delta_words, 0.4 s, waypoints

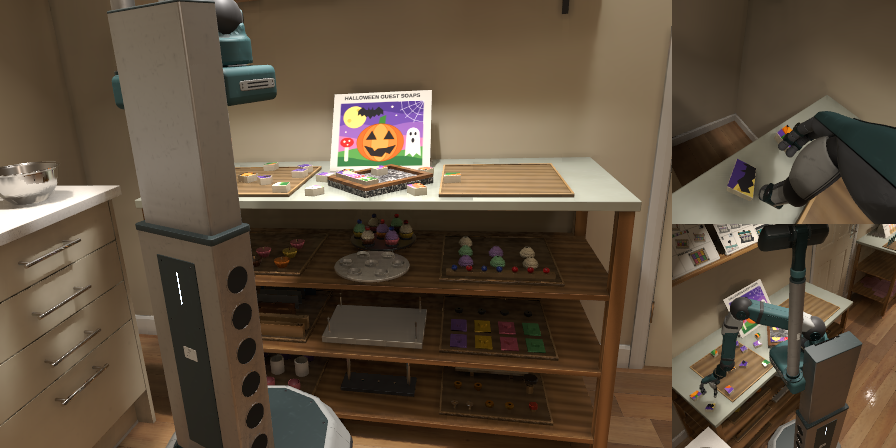R -571 318 1726, -29 95 -12, -12 8 99, 53, tips 15 13 125, 21 81 125, 4 81 125. Base. Camera 402, -2 31 95, 100 6 0

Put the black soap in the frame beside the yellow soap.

R left 36 down 23 near 18 ccw 3 tipleft 1t500499500i500500500m500500500 B500500500
